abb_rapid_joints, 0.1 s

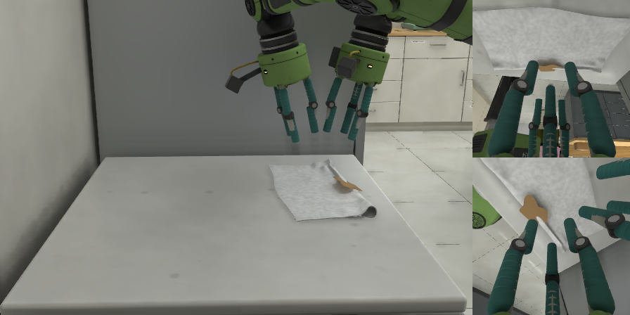R joints 96 -11 -82 74 -95 87 -54, 445 184 962, 16 18 -97, 64 73 24, 39. L joints -58 137 53 82 129 -83 -73, 495 245 962, -17 -18 -97, 97 -20 -13, 39. Torso joints 652. Camera -81 1005 1199, 66 -69 -29, -72 -69 0
T_ROB_R: MoveAbsJ [95.6,-10.7,-82.0,74.4,-94.9,86.9,-53.8], vmax, fine, tool0;
T_ROB_R: g_MoveTo 39.1;
T_ROB_L: MoveAbsJ [-58.0,137.3,52.6,82.5,129.0,-83.2,-72.9], vmax, fine, tool0;
T_ROB_L: g_MoveTo 39.2;
Set_torso [652.5];

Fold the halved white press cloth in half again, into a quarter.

T_ROB_R: MoveAbsJ [94.6,-10.6,-82.8,74.8,-95.6,86.1,-53.5], vmax, fine, tool0;
T_ROB_L: MoveAbsJ [-58.9,137.1,52.2,83.1,128.5,-81.8,-72.8], vmax, fine, tool0;
